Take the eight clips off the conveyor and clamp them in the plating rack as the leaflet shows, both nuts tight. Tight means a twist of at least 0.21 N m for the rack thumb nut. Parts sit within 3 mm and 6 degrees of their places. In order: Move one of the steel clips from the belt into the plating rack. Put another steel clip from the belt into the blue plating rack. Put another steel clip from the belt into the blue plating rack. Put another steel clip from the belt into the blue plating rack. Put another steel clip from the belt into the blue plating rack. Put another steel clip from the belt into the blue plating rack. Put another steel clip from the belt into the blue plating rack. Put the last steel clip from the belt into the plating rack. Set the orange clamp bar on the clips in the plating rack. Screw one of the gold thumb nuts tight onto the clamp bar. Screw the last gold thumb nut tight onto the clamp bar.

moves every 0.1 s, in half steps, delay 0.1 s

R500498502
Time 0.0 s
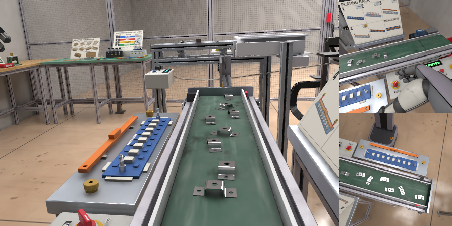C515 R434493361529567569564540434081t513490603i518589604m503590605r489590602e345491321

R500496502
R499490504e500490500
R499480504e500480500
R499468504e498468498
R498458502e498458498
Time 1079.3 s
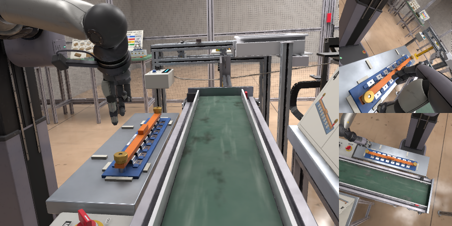C515 R470537398500600500495500600053t512506605i520572606m505572606r492534555e409477406

hold
hold
hold
hold
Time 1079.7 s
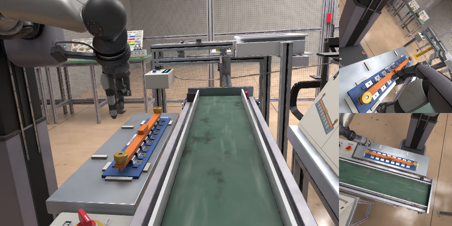C515 R470535398500600500495500600053t512506605i520572606m505572606r492534555e409476406

hold
hold
hold
hold
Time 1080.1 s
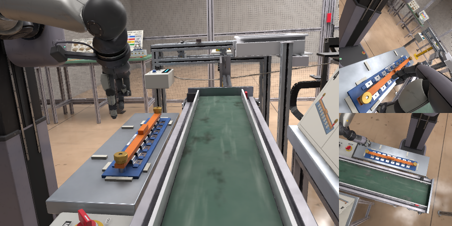C515 R470535398500600500495500600053t512506605i520572606m505572606r492534555e409476406

hold
hold
hold
hold
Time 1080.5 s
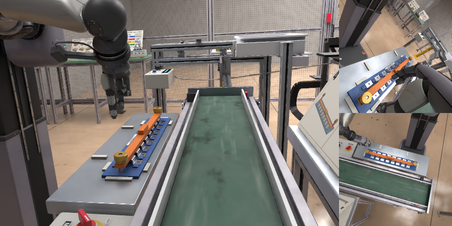C515 R470535398500600500495500600053t512506605i520572606m505572606r492534555e409476406

done
